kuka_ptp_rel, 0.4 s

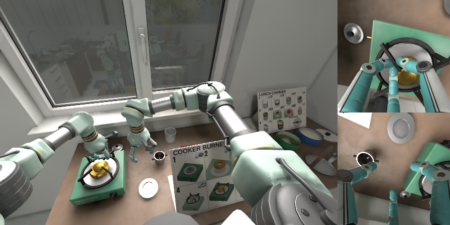R joints 90 35 -103 98 -119 92 154, 515 -179 168, 1 0 -100, 49 87 1, 75, tips 0 -46 146, 39 23 147, -40 22 146. L joints 81 -3 -96 39 120 -88 89, 628 -31 124, 1 -14 -99, -93 -37 4, 3, tips 0 13 147, 5 -5 146, -7 -4 145. Torso joints 426. Base. Head -34 35. Camera 100 -51 698, 67 -46 -58, -56 -83 0

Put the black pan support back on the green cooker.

R: PTP_REL {A1 0.04, A2 0.01, A3 0.00, A4 0.14, A5 -0.04, A6 0.04, A7 0.12}
L: PTP_REL {A1 1.62, A2 1.26, A3 0.15, A4 3.30, A5 0.84, A6 -1.29, A7 2.54}
L: GRIP(23.3)
L: SET_thumb({thumb_x 0.0, thumb_y 14.3, thumb_z -0.3})
L: SET_index({index_x 16.5, index_y -8.6, index_z 0.6})
L: SET_middle({middle_x -12.4, middle_y -7.5, middle_z 0.5})
